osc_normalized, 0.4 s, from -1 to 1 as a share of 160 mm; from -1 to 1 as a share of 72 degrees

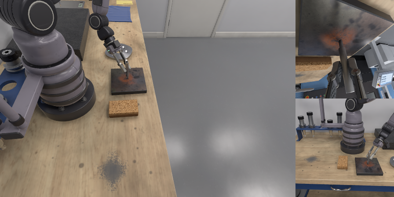R 228 96 979, 46 -53 -71, 76 65 1, 13. Camera 222 -444 1430, 14 62 -77, 99 -13 7

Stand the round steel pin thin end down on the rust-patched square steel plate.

[0.000, 0.001, 0.003, -0.002, -0.003, 0.000, -0.15]
